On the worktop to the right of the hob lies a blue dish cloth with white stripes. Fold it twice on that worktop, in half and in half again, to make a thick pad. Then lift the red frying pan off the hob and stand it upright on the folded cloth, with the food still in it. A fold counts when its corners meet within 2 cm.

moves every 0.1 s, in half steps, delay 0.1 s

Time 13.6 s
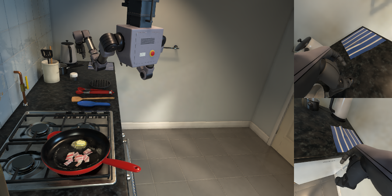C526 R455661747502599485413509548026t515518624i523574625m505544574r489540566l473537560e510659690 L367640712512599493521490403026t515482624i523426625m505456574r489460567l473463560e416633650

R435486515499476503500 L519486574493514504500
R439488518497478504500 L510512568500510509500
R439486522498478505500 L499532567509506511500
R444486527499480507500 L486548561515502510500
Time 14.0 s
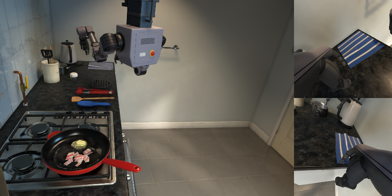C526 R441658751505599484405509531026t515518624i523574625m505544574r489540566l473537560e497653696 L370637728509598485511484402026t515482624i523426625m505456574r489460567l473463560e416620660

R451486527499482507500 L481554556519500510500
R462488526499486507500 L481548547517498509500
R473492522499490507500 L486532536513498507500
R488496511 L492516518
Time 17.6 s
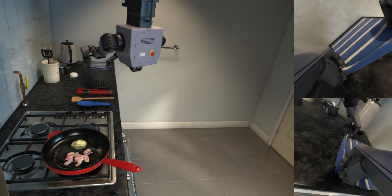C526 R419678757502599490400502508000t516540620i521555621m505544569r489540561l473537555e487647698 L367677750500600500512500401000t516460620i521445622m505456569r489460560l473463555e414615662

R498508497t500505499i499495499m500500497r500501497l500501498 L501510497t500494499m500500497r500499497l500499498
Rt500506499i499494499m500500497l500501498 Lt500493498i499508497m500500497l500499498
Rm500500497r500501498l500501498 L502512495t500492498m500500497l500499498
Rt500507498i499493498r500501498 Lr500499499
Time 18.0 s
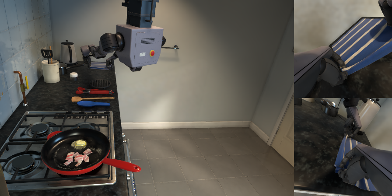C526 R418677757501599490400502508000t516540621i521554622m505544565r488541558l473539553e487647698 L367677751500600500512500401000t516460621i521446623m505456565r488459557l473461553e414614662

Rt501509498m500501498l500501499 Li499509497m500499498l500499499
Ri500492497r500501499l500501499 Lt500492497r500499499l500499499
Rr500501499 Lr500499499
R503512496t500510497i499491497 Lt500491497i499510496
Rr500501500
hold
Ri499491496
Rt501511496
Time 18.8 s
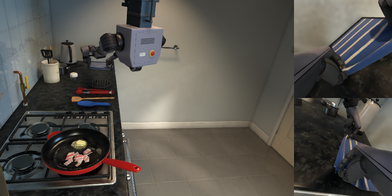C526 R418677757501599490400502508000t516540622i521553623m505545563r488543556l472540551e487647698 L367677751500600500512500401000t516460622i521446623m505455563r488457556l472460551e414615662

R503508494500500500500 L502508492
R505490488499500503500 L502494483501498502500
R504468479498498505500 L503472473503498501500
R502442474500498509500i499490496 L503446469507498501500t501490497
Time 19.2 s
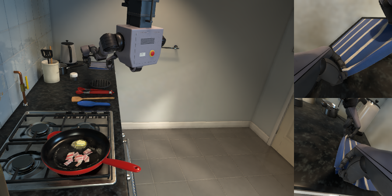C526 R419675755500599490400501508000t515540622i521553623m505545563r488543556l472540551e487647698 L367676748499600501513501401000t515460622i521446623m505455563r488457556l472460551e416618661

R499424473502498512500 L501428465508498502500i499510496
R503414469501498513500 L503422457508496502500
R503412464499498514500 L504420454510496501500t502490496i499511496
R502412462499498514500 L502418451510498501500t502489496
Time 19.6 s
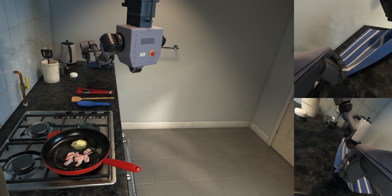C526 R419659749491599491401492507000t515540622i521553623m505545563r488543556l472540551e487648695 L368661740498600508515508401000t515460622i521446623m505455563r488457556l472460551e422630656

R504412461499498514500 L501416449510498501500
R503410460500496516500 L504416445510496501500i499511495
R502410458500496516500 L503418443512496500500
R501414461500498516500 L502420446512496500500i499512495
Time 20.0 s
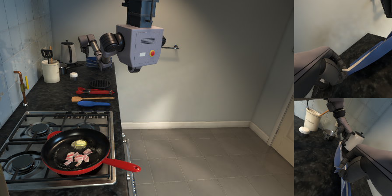C526 R419637739478597491402479505000t515540622i521553623m505545563r488543556l472540551e482647691 L369641728496598517517518403000t515460623i521446624m505455563r488457556l472460551e426636651

R501418465500498516500 L501422449510496501500t502488496
R500430475499496514500i499490496 L501434461509498500500
R497450490500496512500 L498452480507498501500
R492480511499498507500 L494480506504498500500
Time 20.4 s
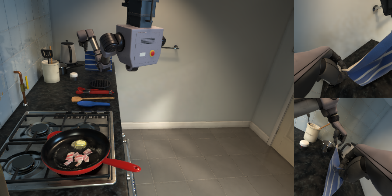C526 R419622734468594491405468503000t515540622i521553623m505545563r488543556l472540551e479644692 L369627720494597524520525405000t515460623i521446624m505455563r488457556l472460551e425637651

R490508531498500505500t502511496 L491510525
R489536545 L488536544
R486554553 L486552553
R486562556500500500500i499489495 L486558556
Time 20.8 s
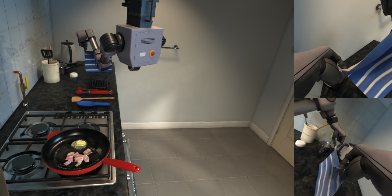C526 R416627741466594490406466503000t515540622i521553623m505545563r488543556l472540551e483645697 L367631727495597525520525405000t515460623i521446624m505455563r488457556l472460551e424635651

R487564558 L486562556
R487564560 L486562556
R487560560 L485562559
R485554563 L484556562
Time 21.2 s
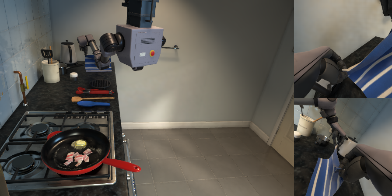C526 R413640754467594490406467502000t515540622i521553623m505545563r488543556l472540551e490646703 L364645739495597524520525405000t515460623i521446624m505455563r488457556l472460551e423634653

R484548566 L483548564
R482544567 L482540567504500503500
R481538565 L483536564
R486534556 L486532556
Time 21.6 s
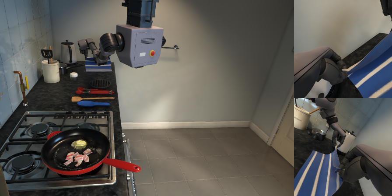C526 R410650767466594490406466502000t514540622i521553623m505545563r488543556l472540551e492642711 L360655753495597525520525405000t515460623i521446624m505455563r488457556l472460551e418626657

R489530543 L488528544
R493524524 L493522524
R497516511 L495516512
R499508503
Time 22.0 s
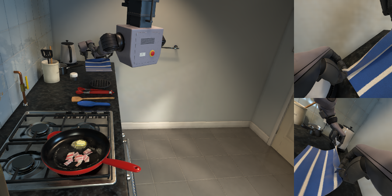C526 R408655775466594490406466502000t514540622i521553623m505545563r488543556l472540551e490637717 L358660761494597525520526405000t515460623i521446624m505455563r488457556l472460551e412614661

hold
hold
Rt502511496
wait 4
R502502499 L502502499
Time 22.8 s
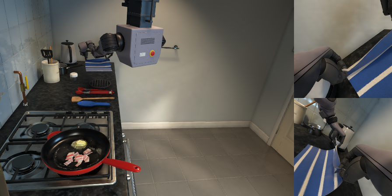C526 R408656775466594491406466503000t514540622i521553623m505545563r488543556l472540551e490637717 L357661761494596526520526406000t515460623i521446624m505455563r488457556l472460551e412613662

R505510493501500497500 L505504493497500499500
R509520483500498496500 L508506482495498498500
R513528470500498491500 L511508471495498498500
R517532461500496488500 L516510463492498498500
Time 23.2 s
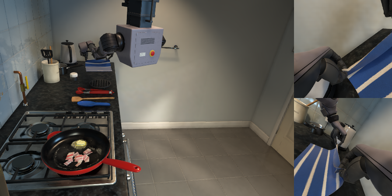C526 R410660772470595490405470502000t514541622i521553623m505545563r488543556l472540551e491639714 L359662757495597523521524405000t515460623i521446624m505455563r488457556l472460551e415619660

R518532451500496484500 L518510454486498496500
R518526446502494478500 L519510448484496495500
R516518443502492476500 L517510445482496496500
R514512444500492475500 L518508446481496495500
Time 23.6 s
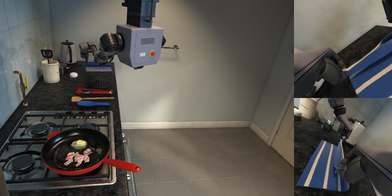C526 R413665762481598491402481498000t513541622i521553623m505545563r488543556l472540551e491644708 L363664748496599514523515404000t515460623i521446624m505455563r488457556l472460551e419626657

R511508450499494478500 L515506453482496496500
R510506456500496479500 L512504459485496497500
R508504466500496484500 L510506469489498497500
R506500478501496490500 L506502478492498498500
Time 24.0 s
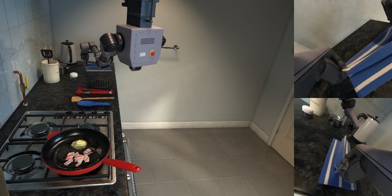C526 R417667752497599490400496495000t513541622i521553623m505545563r488543556l472540551e486645699 L366665738499600503526503404000t515460623i521446624m505455563r488457556l472460551e423632654

R503500489 L503502489495500498500
R503500496499500498500
R500500500499500498500
hold
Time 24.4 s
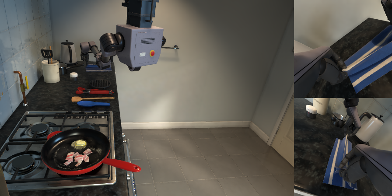C526 R417667750500600490400500493000t513541622i521553623m505545563r488543556l472540551e484646697 L367666736500600500527500404000t515460623i521446624m505455563r488457556l472460551e424633654

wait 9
Lt502489496i499511496
Rt503510497i499490496 Lt502490496i499510496
Rt503505499i500495498m500499503r500499503l500499503 Lt501495498i499505498m500501503r500501503l500501503
Rt502496501i500503501m500499506r500497506l500499505 Lt500503500i500497500m500501506r500501506l500501505
Rt502491502i501507502m500498509r500499507l500499506 Lt500507501i500493501m500502509r500502509l500501506
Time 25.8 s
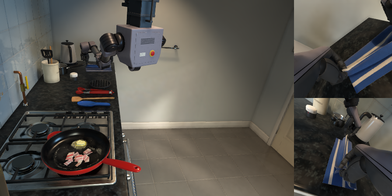C526 R417667750500600490400500493000t513541622i521553624m505545563r488543556l472540551e484645697 L367665736500600500527500404000t515461623i521447624m505455563r488457556l472460551e424632654

Rt502490502i501508502m500499508r500498507l500499505 Lt500508502i500492502m500501508r500502507l500501505
Rm500500506r500499505l500499504 Lm500500506r500501505l500501504
Lt500504501i500496501
Rt499496500i500504500 Lt500504500i500496500
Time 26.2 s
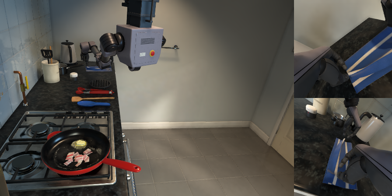C526 R417667750501600490400500493005t515532624i522561626m505543573r489540565l473538558e484645697 L367665735500600500527500404005t515468625i522439626m505457573r489460565l473462558e424632654

hold
hold
Rt500499500
hold
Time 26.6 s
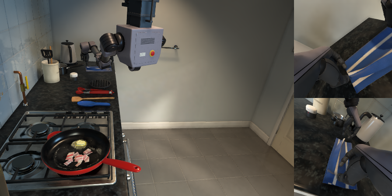C526 R417667750501600490400500493011t515528624i522565626m505543574r489540566l473538559e484645697 L367665735500600500527500404011t515472625i522435626m505457574r489460566l473462559e424632654

Rt500498500i500502500 Lt500502500i500498500
R500498500t500496500i500504500 L500498500t500504500i500496500
R500496500t500498500i500502500 L502494499t500502500i500499500
R497488499t500496500i500504500 L501484497t500504500i500497500
R495480498500498500500t500493500i500506500 L499472494t501506500i501494500
R487474498500494500500 L498454488t501507500i501493500
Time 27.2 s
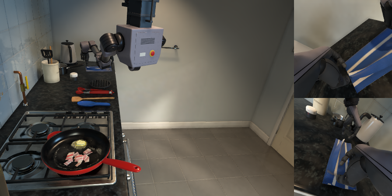C526 R417665750501600490400500493017t515525624i522569626m505543574r489540566l473538559e484645697 L367663735500600500527500404016t515475624i522432626m505457574r489460566l473462559e424632654

R479474496499492498500i500504500 L495440480t500505500
R470478492496488497500i500502500 L492428470
R462486489496486497500 L490424462
R456490488497484499500 L490422457
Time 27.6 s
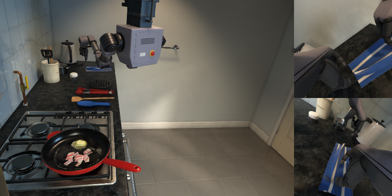C526 R412660748502599489401501486025t515519624i523574626m505543574r489540566l473538559e479641699 L366650730499600500527500404025t515481624i523426626m505457574r489460566l473462559e424632655

R456492488497482499500 L489424456
R457494489498484497500 L490426457
R461494492498486497500 L490434462
R470496492497488499500 L492448470
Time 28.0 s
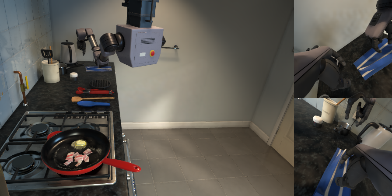C526 R403659746506599488404503474025t515519624i523574626m505543574r489540566l473538559e472633701 L364634721499600500527501404025t515481624i523426626m505457574r489460566l473462559e420630655

R481498495498492501500 L497462479
R489500497500496500500 L499480489
R497500499
hold
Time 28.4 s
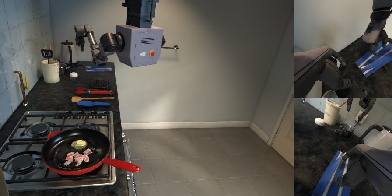C526 R399658745507599487405503469025t515519624i523574626m505543574r489540566l473538559e468629703 L363627717500600500527500404025t515481624i523426626m505457574r489460566l473462559e417628655

hold
R495514498
R487526498
R485540497
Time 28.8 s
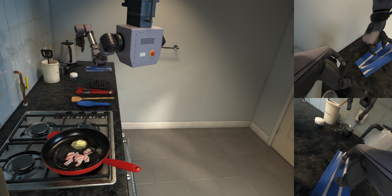C526 R398660745507599487405503469025t515519624i523574626m505543574r489540566l473538559e468628703 L363627717500600500527500404025t515481624i523426626m505457574r489460566l473462559e416628655

R483546498
R485548497500498500500
R486546496
R492538498
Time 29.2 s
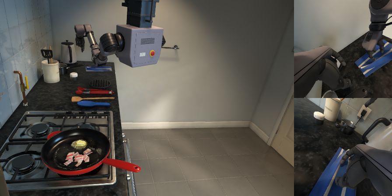C526 R395671744508599487405503468025t515519624i523574626m505543574r489540566l473538559e467627703 L363627717500600500527500404025t515481624i523426626m505457574r489460566l473462559e416628655

R496526500501500502500
R498514501
hold
hold
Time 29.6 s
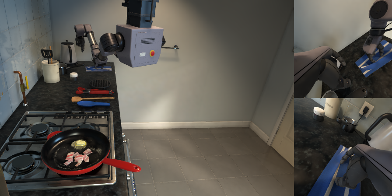C526 R394675744507599487405502468025t515519624i523574626m505543574r489540566l473538559e467627703 L363627717500600500527500404025t515481624i523426626m505457574r489460566l473462559e416628655

hold
R500506500
R502512499
R502514499
R501512497t501502500i500498500
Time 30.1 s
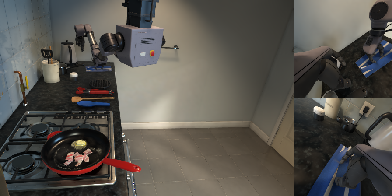C526 R394676744507599487405502468025t515519624i523574626m505543574r489540566l473538559e468627703 L363627717500600500527500404025t515481624i523426626m505457574r489460566l473462559e416628655

Rt501503500i500497500
R502508499t501510499i499491499m500500498r500500498l500500499
Rt501516497i499485497m500500497r500500497l500500497
R504510500t501517496i499483495m500500497
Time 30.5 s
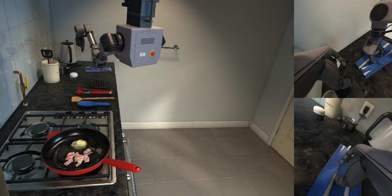C526 R394676744506599487405501468021t515522624i523571625m505543574r489540566l473538559e468627703 L363627717500600500527500404025t515481624i523426626m505457574r489460566l473462559e416628655

Rt501514497i499487496m500500497r500500497
Rt500509498i499492498m500500497r500500497l500500498
R501506497t500506499m500500497l500500498
R501508497m500500497r500500497l500500498
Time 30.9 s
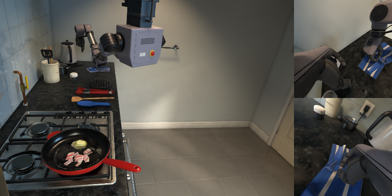C526 R394677744507599487405502468000t517538621i521555621m505544570r489540562l473538556e468628703 L363627717500600500527500404025t515481624i523426626m505457574r489460566l473462559e416628655

Rt500501501i500499501m500500497l500501498
Rt499499501i500502501m500500497r500501497l500501498
Rt499497502i500503502m500500497l500501498
Rt499499501i500501501m500501498r500501499l500501499
